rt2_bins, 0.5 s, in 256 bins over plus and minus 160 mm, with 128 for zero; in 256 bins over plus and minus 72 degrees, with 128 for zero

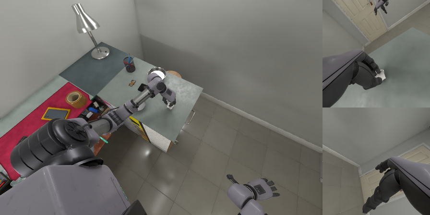R 535 -364 217, 26 -49 -83, 89 -21 40, 96, tips 15 -12 123, 26 105 124, 5 106 125, -16 106 122, -40 102 103. L 481 315 241, 0 1 -100, -48 88 1, 11, tips 15 -34 124, 22 -60 125, 5 -60 126, -11 -41 66, -27 -38 60. Base. Camera 199 48 967, 28 34 -90, 78 -63 0

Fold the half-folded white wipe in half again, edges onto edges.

0 128 128 128 128 128 128 0 128 128 128 128 128 128 128 128 128 128 128 128 128 128 128 134 118 112 128 128 128 226 128 128 128 128 128 128 128 128 128 128 129 128 128 128 128 128 128 128
